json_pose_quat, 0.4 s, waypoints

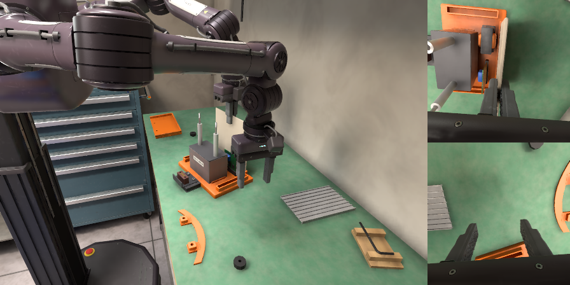R 559 -286 952, 0 0 -100, -99 -15 0, 60. L 561 -23 1004, 0 0 -100, 91 42 0, 4. Base. Camera 373 -787 1329, 15 87 -46, 99 -17 0
{"right": {"position": [0.559, -0.286, 0.952], "rotation": [0.001, -0.757, 0.654, 0.002], "gripper": 0.060}, "left": {"position": [0.561, -0.023, 1.004], "rotation": [0.001, 0.536, 0.844, 0.000], "gripper": 0.004}, "base": [0.000, 0.000, 0.000]}

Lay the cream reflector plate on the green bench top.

{"right": {"position": [0.559, -0.287, 0.953]}, "left": {"position": [0.561, -0.023, 1.025], "rotation": [-0.003, 0.541, 0.841, 0.003], "gripper": 0.000}, "base": [0.000, 0.000, 0.001]}
